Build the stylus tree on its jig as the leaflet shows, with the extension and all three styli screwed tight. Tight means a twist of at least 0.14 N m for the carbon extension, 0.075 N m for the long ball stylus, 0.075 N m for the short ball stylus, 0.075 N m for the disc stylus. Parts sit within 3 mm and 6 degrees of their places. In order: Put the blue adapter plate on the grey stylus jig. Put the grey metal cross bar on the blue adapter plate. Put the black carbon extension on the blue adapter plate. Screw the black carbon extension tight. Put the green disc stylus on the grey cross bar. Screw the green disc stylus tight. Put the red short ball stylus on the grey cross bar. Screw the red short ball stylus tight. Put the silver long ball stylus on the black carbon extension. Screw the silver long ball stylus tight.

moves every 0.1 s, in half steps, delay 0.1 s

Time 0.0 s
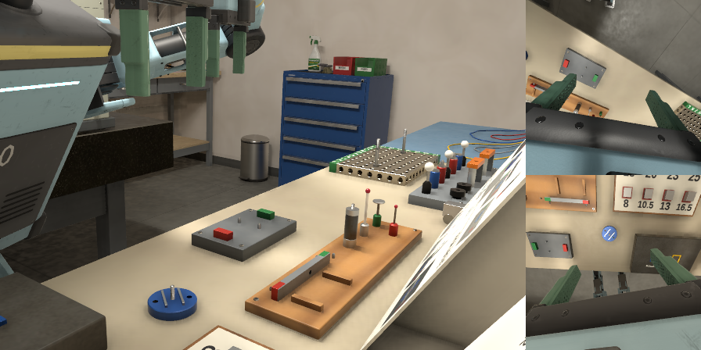C515 R478514376500600500470500405110e435494322 L485515468500600500530500595110e486495537

hold
R500508500500504500500e495496497
R500522502500510500494e489492492
R499538504500520500500e484490488
R499554504500528500496e480486487
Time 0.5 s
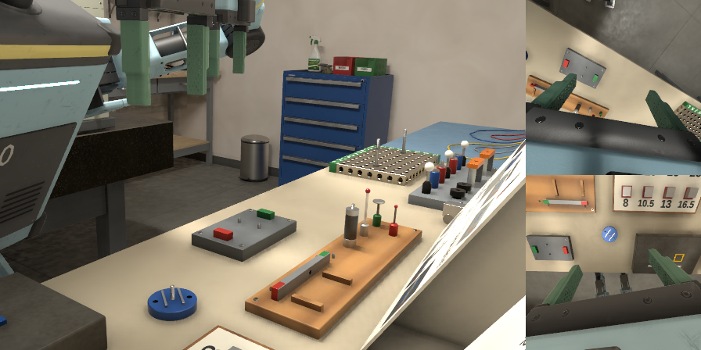C515 R478518377500600500463500407104e433492321 L485515468500600500530500596110e486495537

R499562504500532500500e482494484
R499564506500532500495e492508489
R501564506500532500500
R501566506500532500496
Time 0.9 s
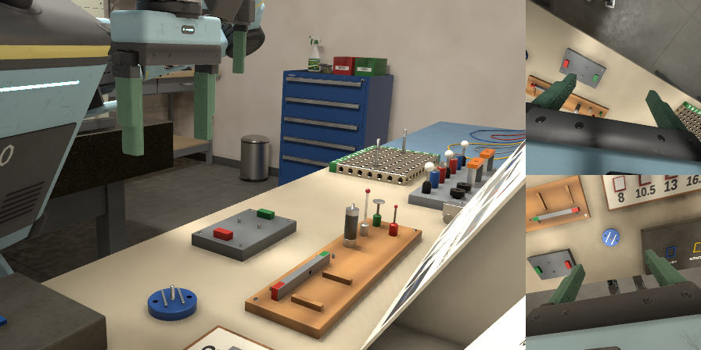C515 R477530378500600500444500417095e431492319 L484515468500600500530500596110e486495537

R499564506502532500500
R497564507502532500496
R497562507500530500500
R499562504500530500496
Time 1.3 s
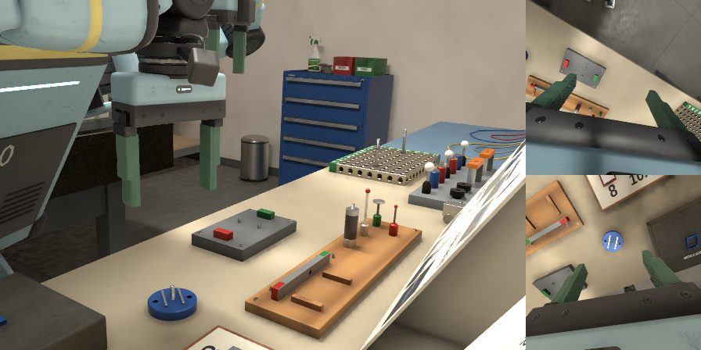C515 R477546379500600500424500435087e432499317 L484515468500600500530500596110e486495537

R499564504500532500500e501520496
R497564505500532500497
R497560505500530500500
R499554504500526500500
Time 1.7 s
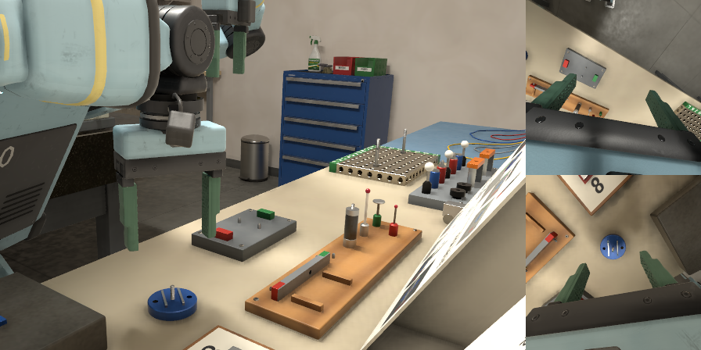C515 R477560380500600500411500455080e433505317 L485515468500600500530500596110e486496537

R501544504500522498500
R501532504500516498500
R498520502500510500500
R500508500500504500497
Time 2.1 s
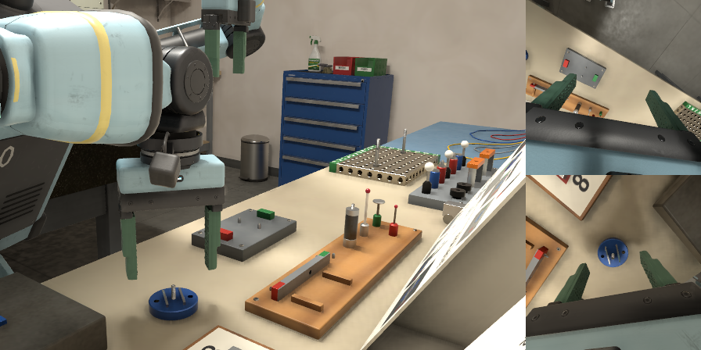C515 R476567381500600500406500466080e434508317 L485515468500600500530500596110e486496536

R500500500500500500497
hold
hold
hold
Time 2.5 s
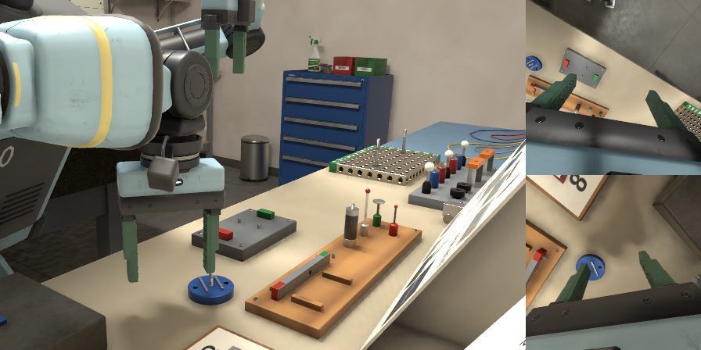C515 R476567381500600500406500467077e434508317 L485515468500600500530500595110e486496536

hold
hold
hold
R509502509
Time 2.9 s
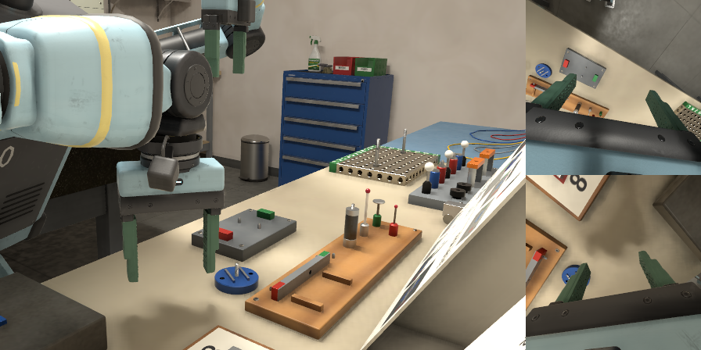C515 R476567381500600500406500466077e434508317 L485515468500600500530500596110e486496537

R519502518500498500500
R530502528500496500500
R537502535500496500500
R540502539500496500500
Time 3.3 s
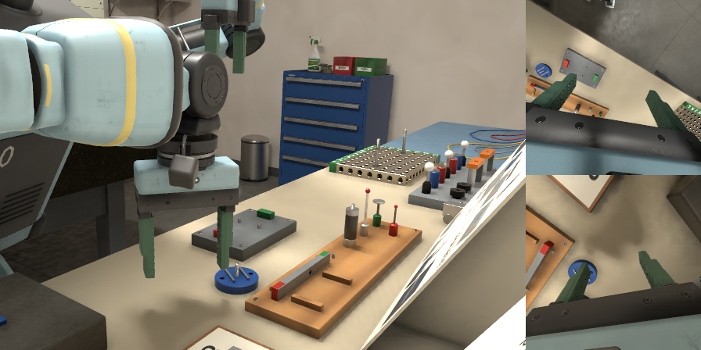C515 R481568385500600500406500465077e437509320 L485515468500600500530500596110e486496536

R540504539502494500500
R542504538502494500500e530496542
R540504537500496498500e528496542
R533510530
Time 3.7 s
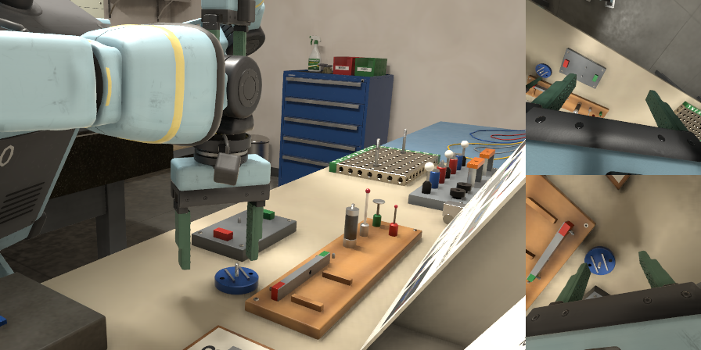C515 R491568394500600500408500461077e446509332 L485515468500600500530500595110e486495537

R519522520500498500500
R512524510
R507520505
R504512501
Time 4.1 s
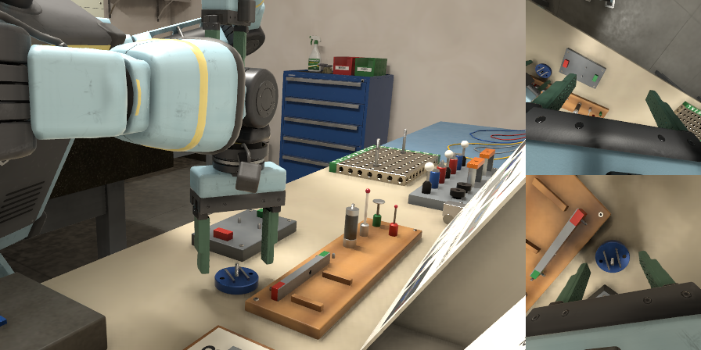C515 R495573397500600500408500460077e449512335 L485515468500600500530500596110e486495537

hold
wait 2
R498502500
R498506500500500500497
R500512500
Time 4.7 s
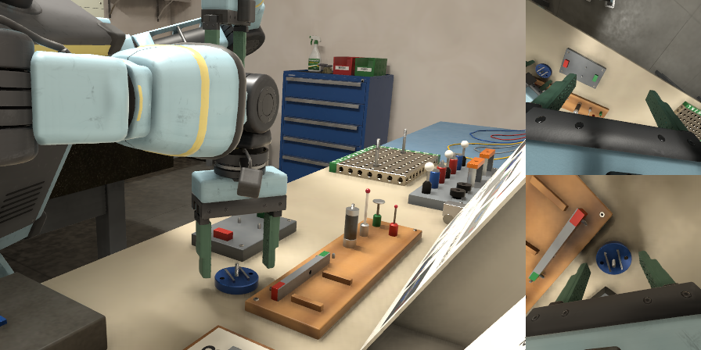C515 R495574397500600500408500460077e449512335 L485515468500600500530500596110e486495537

R500516500
R498516500
R498514500
R500512500
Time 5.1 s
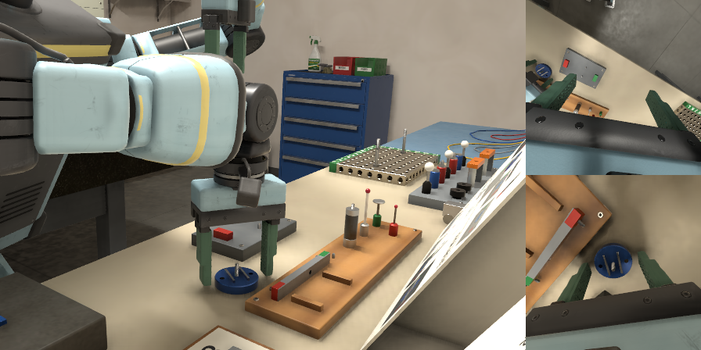C515 R494577397500600500408500460074e449514335 L485515468500600500530500596110e486495537

R500508500
R500504500500500500497
hold
hold
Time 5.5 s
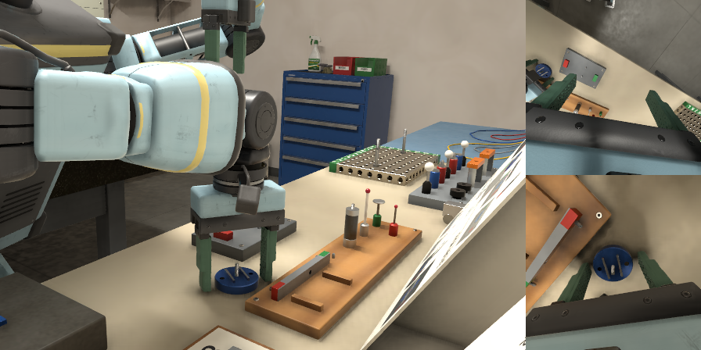C515 R494578397500600500408500460071e449514335 L485515468500600500530500596110e486495537

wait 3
R500500500500500500460
R500500500500500500460
R500500500500500500460
R500500500500500500490
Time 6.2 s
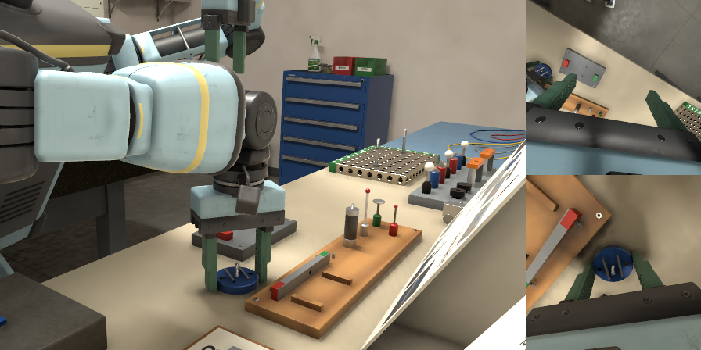C515 R494578397500600500408500460057e449514335 L485515468500600500530500596110e486495537

R500500500500500500490
R500500500500500500490
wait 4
R500486500
R500470500
R500452500
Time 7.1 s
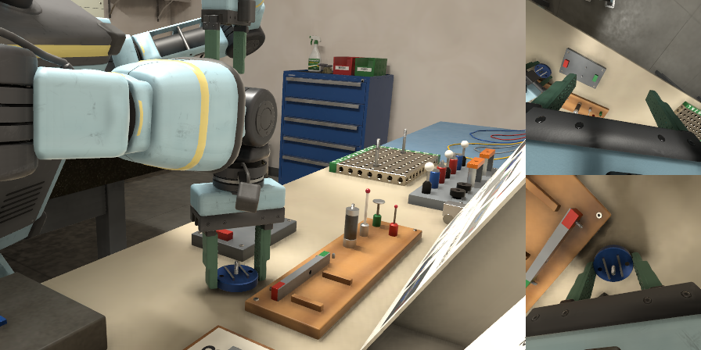C515 R494575397500600500408500460056e449513335 L485515468500600500530500596110e486495537

R500444502
R500454514500508500500
R502470526500518500500
R501484536500526500500
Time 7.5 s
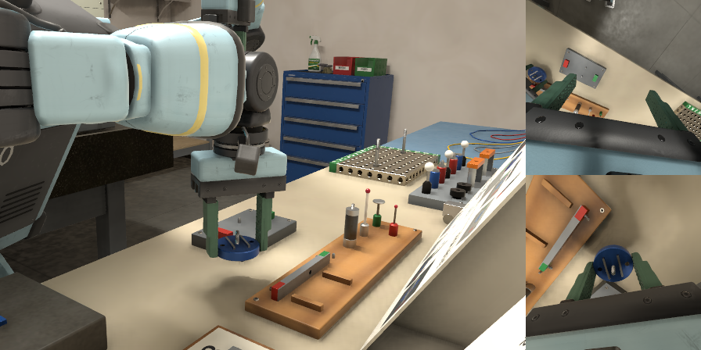C515 R494566400500600500406500466056e450508337 L484515468500600500530500596110e486495537

R504494542500530500500
R505500546500532500500
R505500548500532500500
R503500548500532500500e516490542
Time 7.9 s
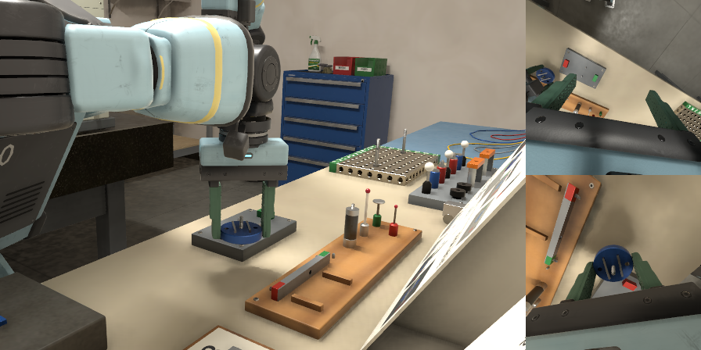C515 R495565410500600500401500489056e453508345 L485515468500600500530500596110e486495537

R503498548500532500500
R503498546500532500500
R503500546500532500500
R503500546502532498500
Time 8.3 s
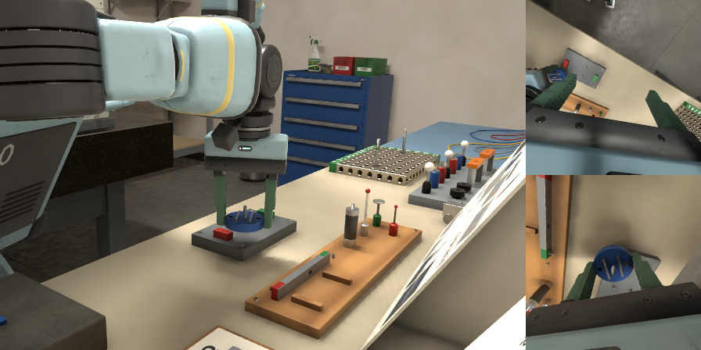C515 R496565420500600500401500513056e457506354 L485515468500600500530500596110e486495537

R503500546502532498500
R503498546500532500500
R503498546500532500500
R503498546500532500500
